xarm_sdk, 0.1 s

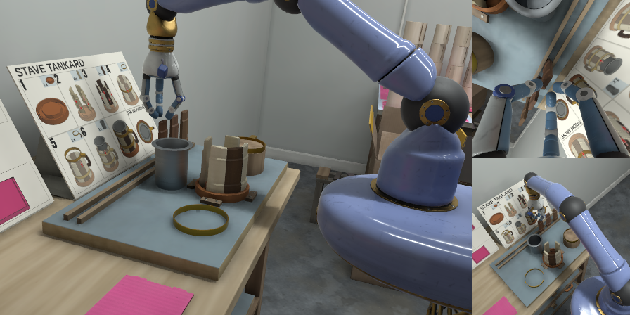R 656 -98 956, 0 0 -100, 100 0 0, 16, tips 0 -25 146, 10 6 147, -10 6 147. Base. Camera 179 833 1220, 26 -91 -33, -95 -31 9
arm.set_servo_cartesian([656.0, -98.3, 955.7, -180.0, 0.1, 89.8])
arm.set_gripper_position(93)
arm.move_thumb(0.0, -24.6, 146.4)
arm.move_index(9.9, 5.6, 146.8)
arm.move_middle(-9.9, 5.8, 146.7)
base.move(0.0, 0.0, 0.0)

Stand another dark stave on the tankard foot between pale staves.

arm.set_servo_cartesian([655.1, -97.9, 951.2, -180.0, 0.1, 89.7])
arm.set_gripper_position(98)
arm.move_index(10.6, 5.7, 146.6)
arm.move_middle(-9.7, 5.8, 146.6)
